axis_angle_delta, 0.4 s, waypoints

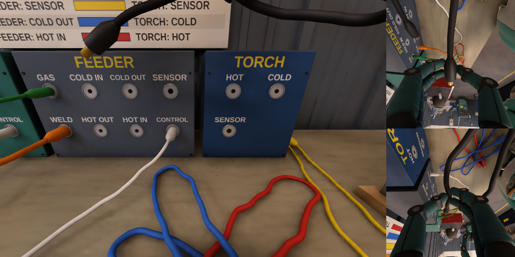R 410 -51 302, -3 41 -91, -100 -6 1, 3, tips 0 -14 147, 12 6 147, -12 5 147. L 322 142 345, -2 38 -93, -100 -9 -1, 17, tips 0 17 145, 12 -17 146, -12 -17 146. Base. Head 0 23. Camera 200 -1 210, 92 0 -39, 0 -100 0

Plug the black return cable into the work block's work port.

right position: 0.0 0.1 0.0; rotation: 0.92 0.10 0.37 0.1; gripper: 0.0; thumb: 0.0 3.6 -2.3; index: 0.0 -2.8 -1.7; middle: 0.0 -2.5 -1.6
left position: 0.0 0.1 0.0; rotation: -0.95 -0.01 0.31 0.1; gripper: 0.3; thumb: 0.0 -2.9 -1.5; index: 0.0 2.7 -1.3; middle: 0.0 2.8 -1.4
base: -0.2 6.2 0.0
